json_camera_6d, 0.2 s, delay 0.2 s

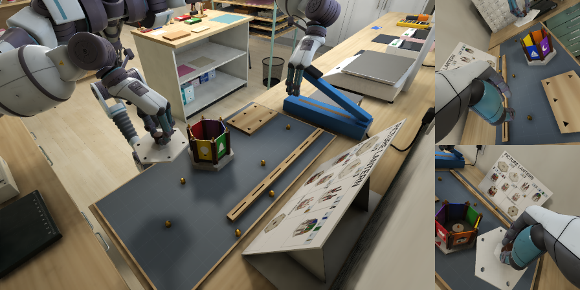R -163 -31 662, 7 75 66, 88 27 -40, 16, tips 22 37 153, 30 72 154, 5 76 155. L 276 -204 837, 6 75 66, 50 -59 63, 26, tips 21 -34 153, 30 -81 154, 6 -81 154. Base. Camera 610, -7 -75 -66
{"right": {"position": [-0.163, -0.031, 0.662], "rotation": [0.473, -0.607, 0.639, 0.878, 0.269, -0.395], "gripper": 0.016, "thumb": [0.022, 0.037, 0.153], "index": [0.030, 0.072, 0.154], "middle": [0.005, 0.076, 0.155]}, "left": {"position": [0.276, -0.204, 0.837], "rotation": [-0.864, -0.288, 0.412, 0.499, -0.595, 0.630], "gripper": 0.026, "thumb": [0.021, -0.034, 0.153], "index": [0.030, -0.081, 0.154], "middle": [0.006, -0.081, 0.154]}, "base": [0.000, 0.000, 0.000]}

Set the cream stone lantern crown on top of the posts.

{"right": {"position": [-0.114, -0.065, 0.690], "rotation": [0.574, -0.572, 0.586, 0.816, 0.340, -0.468], "gripper": 0.001, "thumb": [0.024, 0.058, 0.147], "index": [0.029, 0.061, 0.150], "middle": [0.006, 0.066, 0.151]}, "left": {"position": [0.276, -0.204, 0.837], "rotation": [-0.864, -0.288, 0.412, 0.499, -0.594, 0.631], "gripper": 0.026, "thumb": [0.021, -0.034, 0.154], "index": [0.030, -0.081, 0.155], "middle": [0.006, -0.081, 0.154]}, "base": [0.000, 0.000, 0.000]}
